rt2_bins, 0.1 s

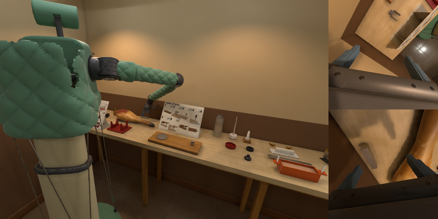R 740 -465 84, 18 33 -93, -88 48 0, 110. L 946 183 587, 0 -8 -100, -100 7 0, 110. Base. Camera -911 -474 695, 94 -12 -32, -12 -99 3

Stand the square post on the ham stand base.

0 131 130 119 128 128 128 0 128 128 128 128 128 128 0 128 128 128
